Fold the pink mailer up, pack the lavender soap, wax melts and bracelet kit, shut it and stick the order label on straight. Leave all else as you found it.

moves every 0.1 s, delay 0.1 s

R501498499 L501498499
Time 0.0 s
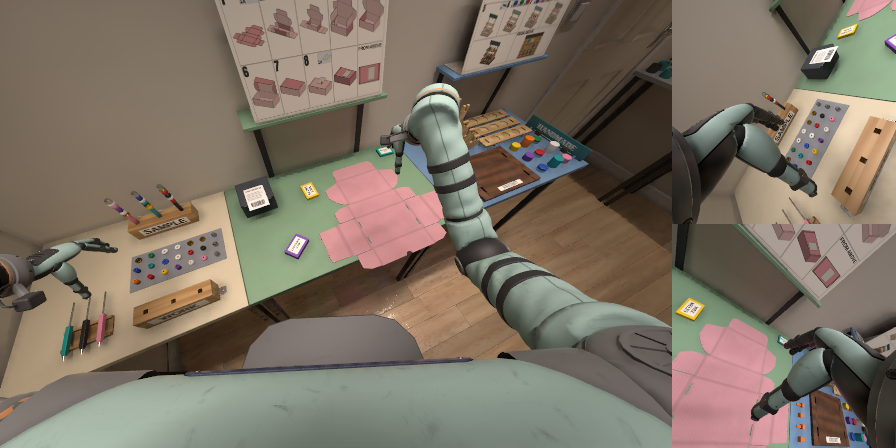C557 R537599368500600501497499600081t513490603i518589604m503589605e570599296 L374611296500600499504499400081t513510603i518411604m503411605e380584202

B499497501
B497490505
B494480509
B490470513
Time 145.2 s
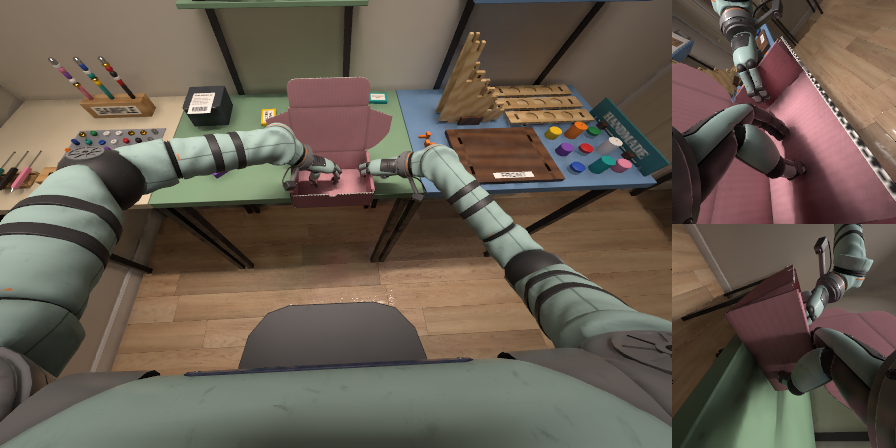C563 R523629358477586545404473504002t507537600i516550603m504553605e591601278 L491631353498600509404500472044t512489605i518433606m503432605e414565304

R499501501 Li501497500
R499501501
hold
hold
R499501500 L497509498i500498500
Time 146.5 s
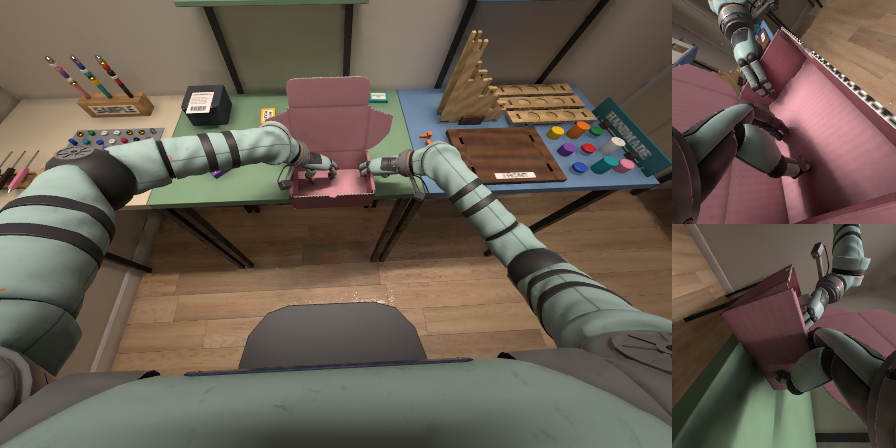C563 R523629357478587544404473504003t508536601i518551604m505553606e592600276 L487631358497597526403503477045t516490605i517432606m503432605e411565301

L490501512516504500500t496499500i500501500
L494500507510502500500
hold
Lt499500500
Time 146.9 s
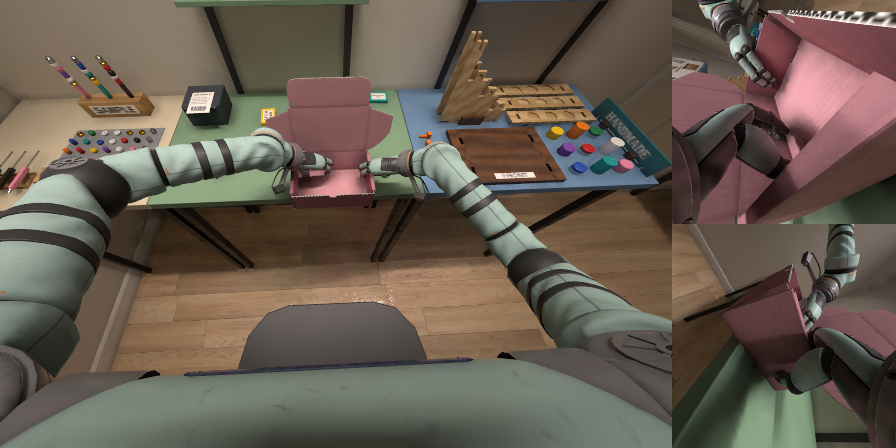C563 R524629357478587544404473504003t508536601i518551604m505553606e592600276 L485631361498593538402506480044t513489605i517432606m503432605e408567299

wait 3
L500500498
Rt505518491 L499500497
Rt506522488i499486494m499487494
Rt507525486i499483493m500486493 Lt501501500
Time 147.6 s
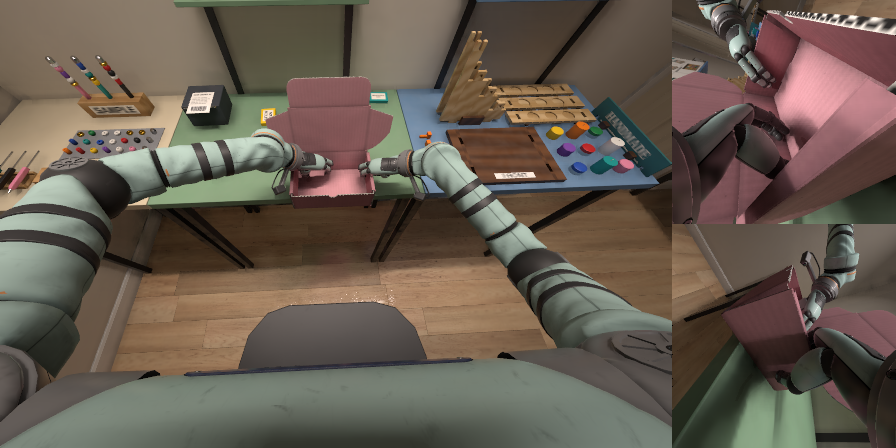C563 R523629357478587544404473504003t507537601i518551604m504553606e592600276 L485631361498593538402506480043t511488605i517433606m503432605e408567299

Rt507524486i499484493m500486493 Lt502501500
Rt506517492i499488496m500488495
Rt506518491i499488495 B503500500
B514500500
Rt506516492i500489495 L500500500 B528500500
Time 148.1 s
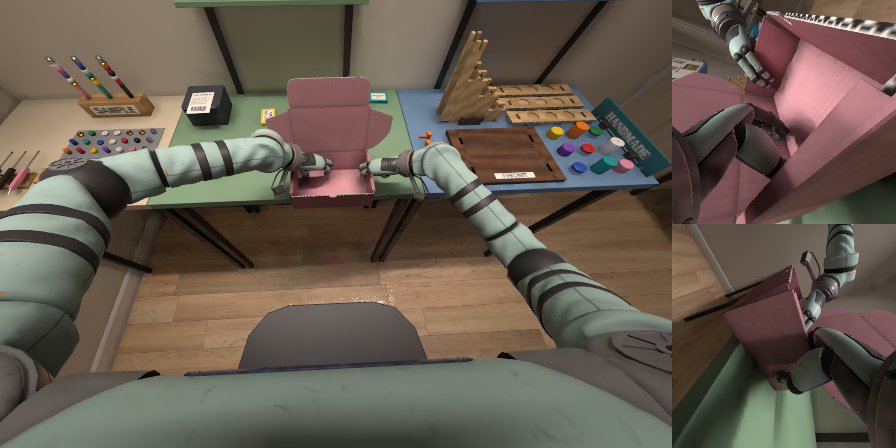C563 R524629357478587544404473504003t507537601i517551604m503553606e592600279 L485631361498593538402506480044t513489604i517433606m503432605e408567302

B539500500
Ri500489496 Lt499500500 B545501500
B545501500
R499499498t506520490i500487495m501487494 B537500500
